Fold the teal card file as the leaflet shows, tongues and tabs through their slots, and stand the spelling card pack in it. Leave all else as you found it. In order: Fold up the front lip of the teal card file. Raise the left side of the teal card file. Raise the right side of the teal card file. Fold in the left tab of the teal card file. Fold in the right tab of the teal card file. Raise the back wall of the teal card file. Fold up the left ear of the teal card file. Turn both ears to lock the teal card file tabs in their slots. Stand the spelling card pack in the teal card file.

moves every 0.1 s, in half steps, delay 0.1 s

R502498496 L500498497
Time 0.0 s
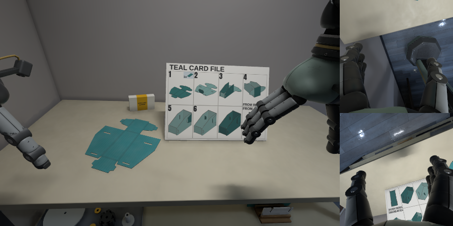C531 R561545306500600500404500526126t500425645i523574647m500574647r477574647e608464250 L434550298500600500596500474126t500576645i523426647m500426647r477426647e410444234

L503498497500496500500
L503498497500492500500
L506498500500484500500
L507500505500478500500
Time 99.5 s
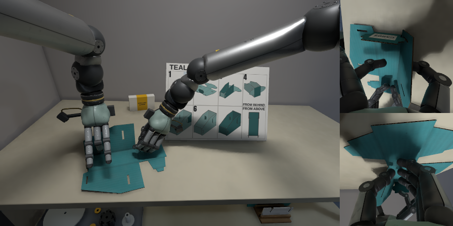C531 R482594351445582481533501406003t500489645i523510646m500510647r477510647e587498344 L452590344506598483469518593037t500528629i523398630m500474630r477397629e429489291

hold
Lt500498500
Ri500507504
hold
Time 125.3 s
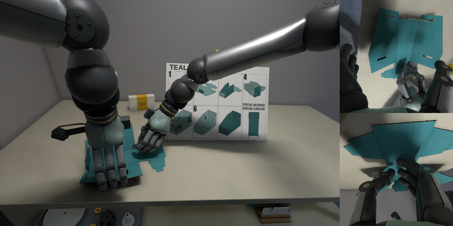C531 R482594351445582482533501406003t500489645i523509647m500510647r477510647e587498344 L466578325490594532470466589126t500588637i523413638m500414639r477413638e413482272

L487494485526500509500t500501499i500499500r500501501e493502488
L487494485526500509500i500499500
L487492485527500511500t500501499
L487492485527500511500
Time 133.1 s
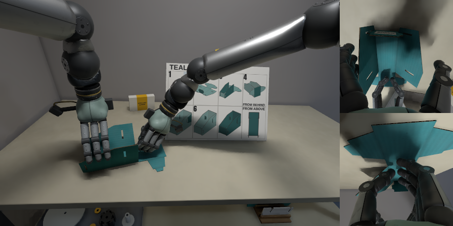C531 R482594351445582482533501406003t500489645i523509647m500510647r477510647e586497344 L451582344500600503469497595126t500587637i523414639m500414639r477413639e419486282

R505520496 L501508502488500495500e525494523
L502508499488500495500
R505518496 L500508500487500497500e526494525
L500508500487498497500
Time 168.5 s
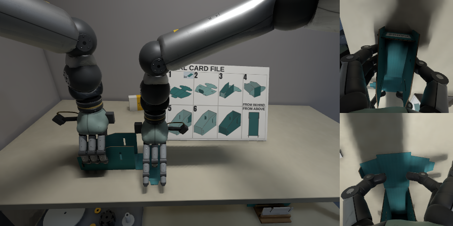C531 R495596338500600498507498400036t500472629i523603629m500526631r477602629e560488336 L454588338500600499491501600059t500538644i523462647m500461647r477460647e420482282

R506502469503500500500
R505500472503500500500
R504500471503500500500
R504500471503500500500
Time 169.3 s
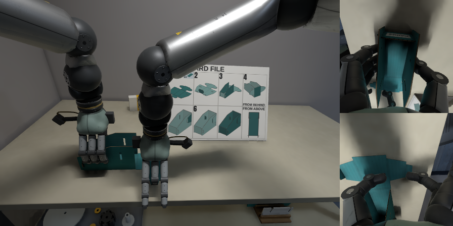C531 R496597326500600503507503400036t500472629i523603629m500526631r477602629e559488336 L454588338500600499491501600059t500538644i523462647m500461647r477460647e420482282

R504514483
R504512489
R502508493
hold
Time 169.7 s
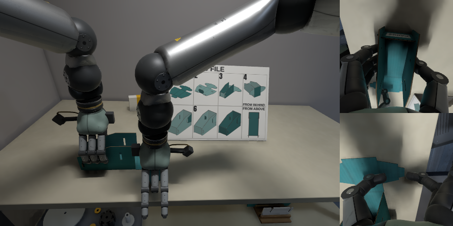C531 R496600322500600503507503400036t500472629i523603629m500526631r477602629e557490336 L454588338500600499491501600059t500538644i523462647m500461647r477460647e420482282

hold
hold
R500502500
R500504500
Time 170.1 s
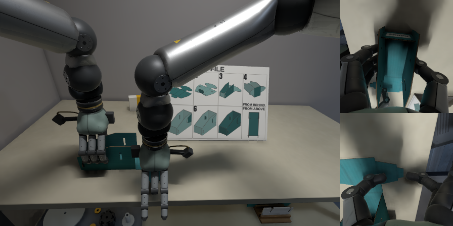C531 R496600322500600503507503400036t500472629i523603629m500526631r477602629e557491335 L454588338500600499491501600059t500538644i523462647m500461647r477460647e420482282

R503504500
R503504500
R501504502
R501502502
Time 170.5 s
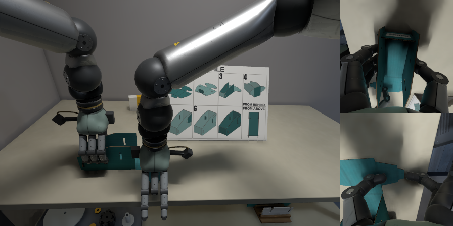C531 R496601322500600503507503400036t500472629i523603629m500526631r477602629e557491335 L454588338500600499491501600059t500538644i523462647m500461647r477460647e420482282

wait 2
R502500499
hold
Rt500501500
hold
Rm500501500
R501500502
R503502503e496494498
R503502503
R503500503 L503506497
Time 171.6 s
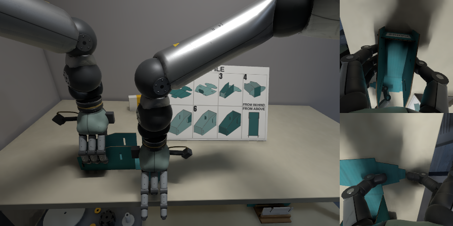C531 R496602323500600503507503400036t500473629i523603629m500526630r477602629e557491335 L454588338500600499491501600059t500538644i523462647m500461647r477460647e420482282

R503500503t500499501
hold
R503500503
R503500503
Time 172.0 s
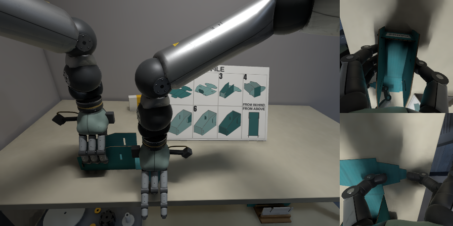C531 R496602323500600503507503400036t500473629i523603629m500527630r477602629e557490335 L454588338500600499491501600059t500538644i523462647m500461647r477460647e420482282

Rt500498501m500499501
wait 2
R503500503t500498501
hold
R501500504
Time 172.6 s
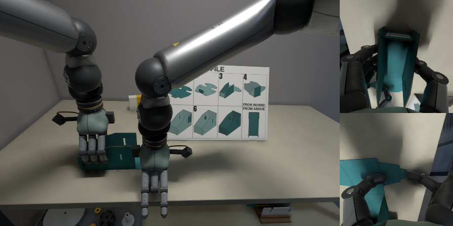C531 R496602324500600503507503400036t500472629i523603629m500526631r477602629e557490335 L454588338500600499491501600059t500538644i523462647m500461647r477460647e420482282

R502500506
hold
R501500504
R501500504
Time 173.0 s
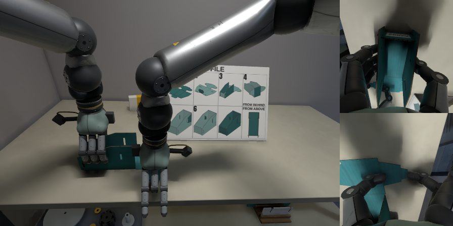C531 R496601324500600503507503400037t500472629i523603629m500527631r477602629e557490335 L454588338500600499491501600059t500538644i523462647m500461647r477460647e420482282

hold
Rm500498500
hold
Rm500497499
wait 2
R501498502
Rt500501500m500496499
R501494502
R501492502
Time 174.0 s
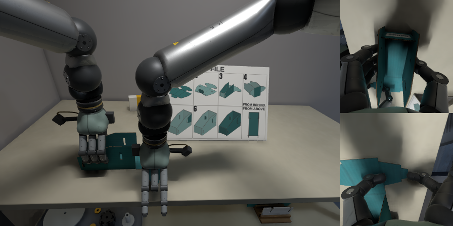C531 R496601324500600503507503400038t500471629i523603629m500527631r477602629e557490335 L454588338500600499490501600059t500538644i523462647m500461647r477461647e420482282

R501492502m500496499
hold
R501494502
hold
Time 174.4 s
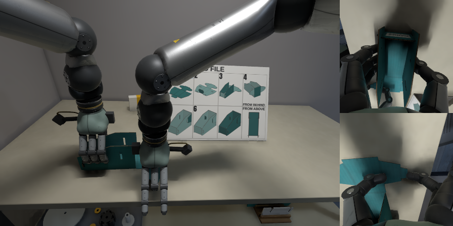C531 R496600325500600503507503400037t500472629i523603629m500526631r477602629e557489335 L454588338500600499490501600059t500538644i523462647m500461647r477461647e420482282

hold
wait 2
R501498502
R501498504
R501498504
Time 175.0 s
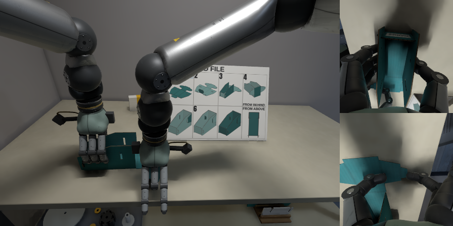C531 R496600325500600503507503400037t500472629i523603629m500526631r477602629e557489335 L454588338500600499490501599059t500538644i523462647m500462647r477461647e420482282

R501496504
hold
R503498503m500496498
hold
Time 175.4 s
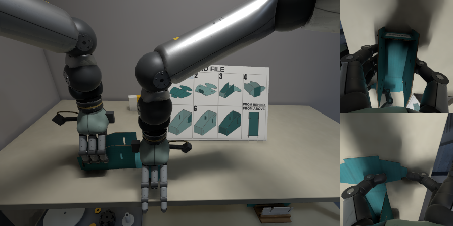C531 R496599326500600503507503400037t500472629i523603629m500527631r477602629e558489336 L453588338500600500490500599059t500538644i523462647m500462647r477461647e420482282

Rm500495498
hold
hold
R501498502
R501496502
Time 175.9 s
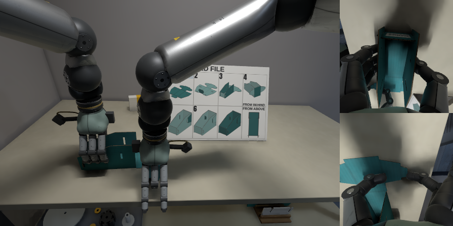C531 R496599326500600503507503400037t500472629i523603629m500527631r477602629e558489336 L453588338500600500489500599059t500538644i523462647m500462647r477461647e420482282

R503496503
R503496503m500495498
hold
R501496502
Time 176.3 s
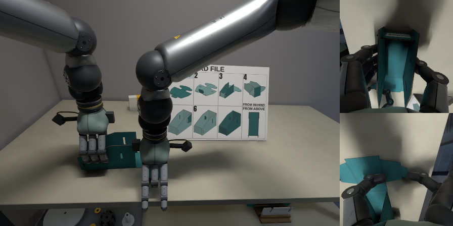C531 R496599326500600503507503400036t500472629i523603629m500526630r477602629e558488336 L453588338500600500489500599059t500538644i523462647m500462647r477461647e420482282

hold
Rm500500501
Rm500503502
hold
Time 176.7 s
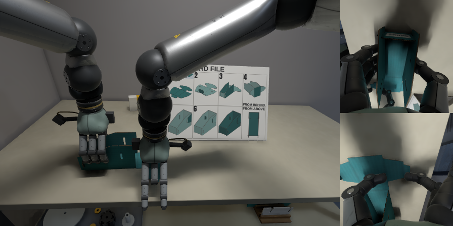C531 R496598327500600503507503400033t500473629i523603629m500524630r477602629e558488336 L454588338500600499490501599059t500538644i523462647m500462647r477461647e420482282

hold
R506500495
R508500491m500501500
R508500488
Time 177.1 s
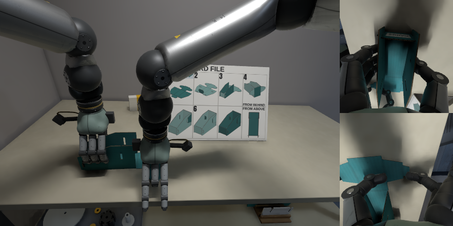C531 R496599326500600503507503400035t500473629i523603629m500525631r477602629e558488336 L454588338500600499490501600059t500538644i523462647m500462647r477461647e420482282

R506502485
R503504485
R503506487
R502506493
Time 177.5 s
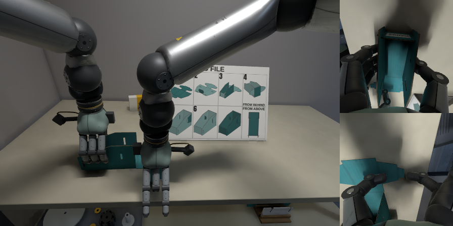C531 R497600323500600503507503400036t500473629i523603629m500526631r477602629e558489336 L454588338500600499490501600059t500538644i523462647m500462647r477461647e420482282

R502508499
R501508502
R500506500
R500504500
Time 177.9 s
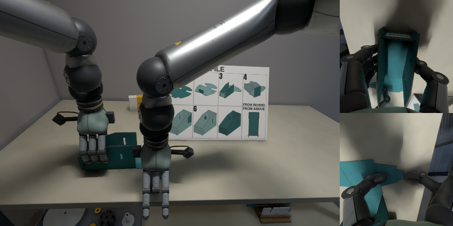C531 R497601323500600503507503400036t500473629i523603629m500526631r477602629e558490336 L454588338500600499490501600059t500538644i523462647m500462647r477461647e420482282

hold
hold
Rt500499500
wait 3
R501500502
R501500504
R501500504
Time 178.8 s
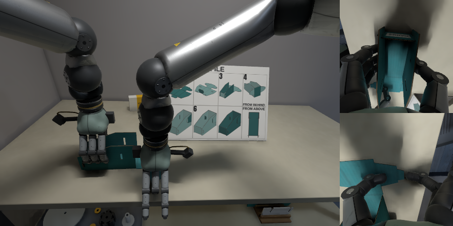C531 R496602323500600503507503400036t500472629i523603629m500526630r477602629e557491336 L454588338500600500490501600059t500538644i523462647m500462647r477461647e420482282

R501500504
R501502507
R501502507
R501502504t500499501
